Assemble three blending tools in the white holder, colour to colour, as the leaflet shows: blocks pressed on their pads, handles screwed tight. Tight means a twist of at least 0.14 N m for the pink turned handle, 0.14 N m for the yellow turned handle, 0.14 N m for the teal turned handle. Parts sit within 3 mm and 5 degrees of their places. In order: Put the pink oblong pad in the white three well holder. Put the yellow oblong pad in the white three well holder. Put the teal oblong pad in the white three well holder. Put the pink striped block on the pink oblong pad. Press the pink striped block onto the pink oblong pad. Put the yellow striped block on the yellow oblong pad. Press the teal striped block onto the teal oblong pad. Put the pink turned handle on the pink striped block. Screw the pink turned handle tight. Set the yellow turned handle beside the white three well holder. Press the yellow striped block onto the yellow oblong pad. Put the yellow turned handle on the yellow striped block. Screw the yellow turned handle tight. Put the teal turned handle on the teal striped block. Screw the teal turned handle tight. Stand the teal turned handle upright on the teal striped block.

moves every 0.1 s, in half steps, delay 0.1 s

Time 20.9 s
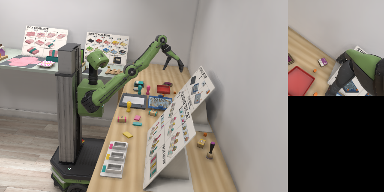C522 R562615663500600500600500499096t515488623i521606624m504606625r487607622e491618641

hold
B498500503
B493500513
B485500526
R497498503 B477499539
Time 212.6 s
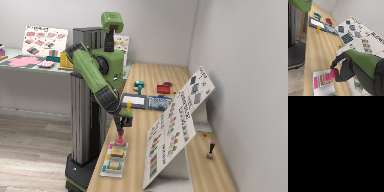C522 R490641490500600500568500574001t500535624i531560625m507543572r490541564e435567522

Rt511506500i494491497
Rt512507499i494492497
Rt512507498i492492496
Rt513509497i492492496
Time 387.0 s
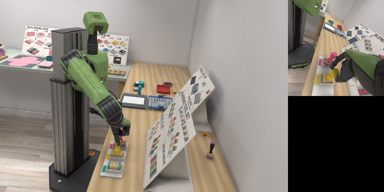C522 R488641470497600501545500589002t500535624i530559625m507545570r489542562e437570495

Ri494492497
Rt512506499i494492497
Rt512507498i493492496
Rt513508497i493492496
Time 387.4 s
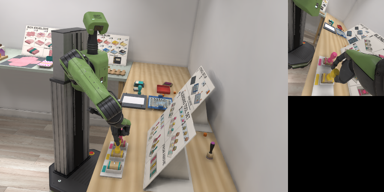C522 R488641470497600501545500589007t504531624i527561625m507545570r489542562e437570495

Rt513510497i492491496
Rt512511496i493490496
Rt511513496i494489496
Rt509514496
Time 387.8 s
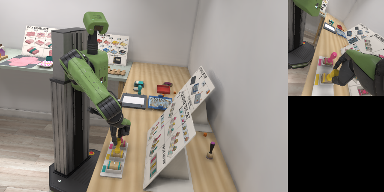C522 R488641470497600501545500589013t512527624i518564625m507545570r489542562e437570495

Rt504500500i498503500
Rt501496499i499506500
hold
Rt494497500i504503500
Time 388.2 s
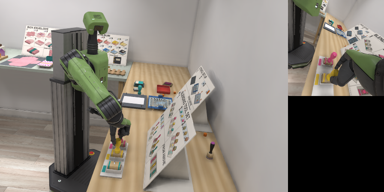C522 R488641470497600501545500589016t517525624i515568625m507545570r489542562e437570495

Rt487501500i512499500
Rt482506500i516494500
Rt485508500i514492500
Rt494510500i505491499
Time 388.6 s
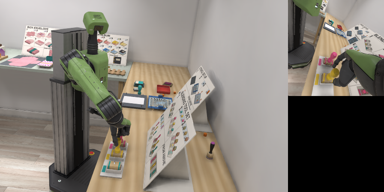C522 R488641470497600501545500589013t499527624i531565625m507545570r489542562e437570495

Rt504512500i497489498
Rt510513499i493487497
Rt512508500i494491498
hold
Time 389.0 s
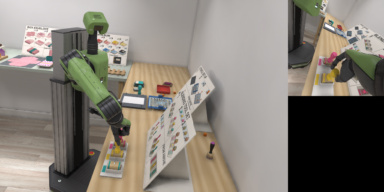C522 R488641470497600501545500589002t500535624i530558625m507545570r489542562e437570495

Rt511506499i494492497
Rt511507498i493492496
Rt512508497i492492496
Rt513509497i492492496
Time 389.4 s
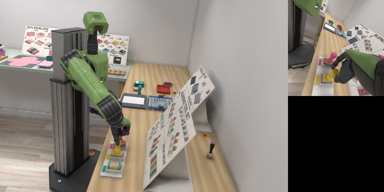C522 R488641470497600501545500589007t504531624i526561625m507545570r489542562e437570495

Rt513510496i493491496
Rt512512496i494489496
Rt510513496
Rt504500500i497501500
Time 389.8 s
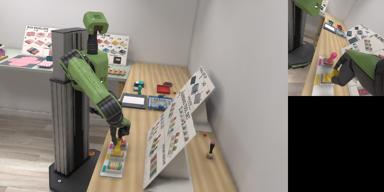C522 R488641470497600501545500589013t514527624i516564625m507545570r489542562e437570495

Rt502497499i499504500
R500502500t500495500i499505500
Rt497496500i502504500
Rt490499500i509501500
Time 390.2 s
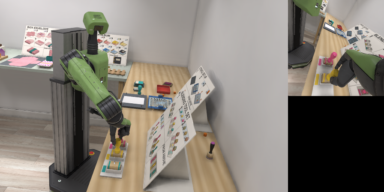C522 R488641470497600501545500589019t516523624i515569625m507545570r489542562e437570495

Rt484505500i515496500
Rt483508500i515492500
Rt490509500i509491500
Rt500511500i500490499
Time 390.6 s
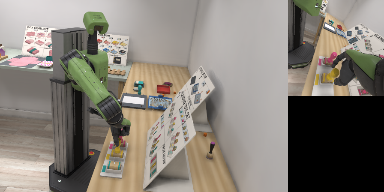C522 R488641470497600501545500589012t499527624i531565625m507545570r489542562e437570495

Rt508513499i494488497
Rt511512498i493488496
Rt511507499i494492497
Rt511506499
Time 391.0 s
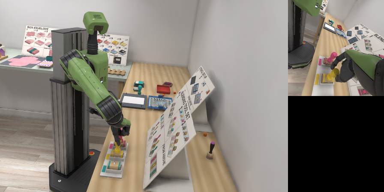C522 R488641470497600501545500589002t500535624i530559625m507545570r489542562e437570495

Rt511506499i493492497
Rt512507498i493492496
Rt513508497i492492496
Rt513510497i493491496
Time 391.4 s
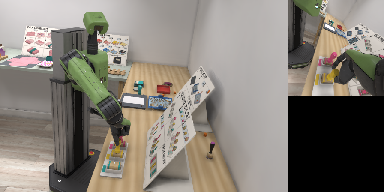C522 R488641470497600501545500589010t506529624i523562625m507545570r489542562e437570495

Rt513512496i494490496
Rt511513496
Ri498489497
Rt503499499i498503500
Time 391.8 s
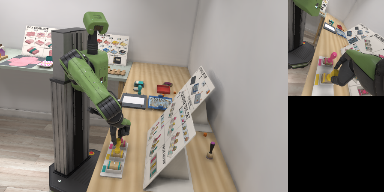C522 R488641470497600501545500589012t516527624i516564625m507545570r489542562e437570495

Rt501496500i498506500
Rt498495500i499505500
Rt493497500i506503500
Rt486502500i513498500
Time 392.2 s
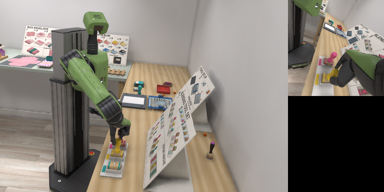C522 R488641470497600501545500589019t516523624i515570625m507545570r489542562e437570495

Rt482507500i516493500
Rt487509500i512491500
Rt496510500i504491499
Rt505512500i496489498
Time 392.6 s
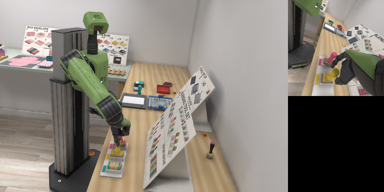C522 R488641470497600501545500589007t498531624i532561625m507545570r489542562e437570495

Rt510513499i493487497
Rt511507499i494491497
Ri494492497
Rt511506498i493492496
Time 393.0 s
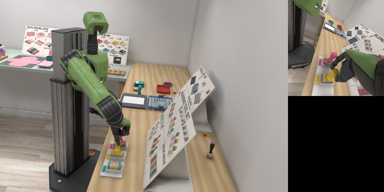C522 R488641470497600501545500589003t501534624i529559625m507545570r489542562e437570495

Rt512507498i493492496
Rt512508497i493492496
Rt513510497i493492496
Rt512511496i493491496
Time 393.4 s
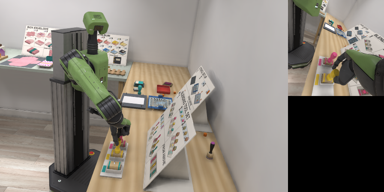C522 R488641470497600501545500589010t506529624i523562625m507545570r489542562e437570495

Rt512512497
Ri497488497
Rt504499500i498502501
Rt501496500i498505501
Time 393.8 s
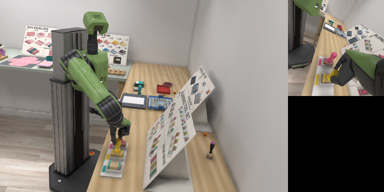C522 R488641470497600501545500589013t517527624i515565625m507545570r489542562e437570495

Rt500495500i499505500
Rt495496499i503503499
Rt488500500i510500500
Rt483505500i516495500
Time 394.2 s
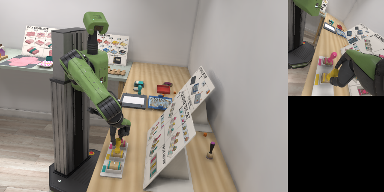C522 R488641470497600501545500589019t515523624i516570625m507545570r489542562e437570495

Rt484509500i515492500
Rt492510500i507491499
Rt502511499i498490498
Rt509513499i493488497
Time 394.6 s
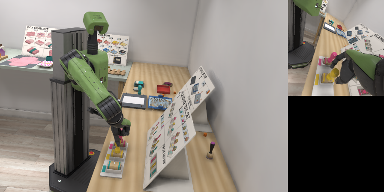C522 R488641470497600501545500589007t498531624i532561625m507545570r489542562e437570495

Rt512508499
Ri495491498
Rt511506499i494492497
Rt511507498i493492496
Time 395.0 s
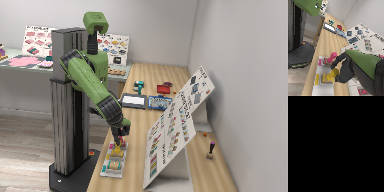C522 R488641470497600501545500589004t503533624i529559625m507545570r489542562e437570495

Rt512507498i493492496
Rt513509497i493492496
Rt513510497i493491496
Rt512511496i493490496
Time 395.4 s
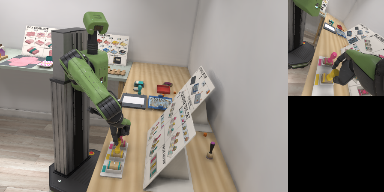C522 R488641470497600501545500589010t508529624i523563625m507545570r489542562e437570495

hold
Rt504500500i496501500
Rt501497500i498504500
Rt501495500i499506500
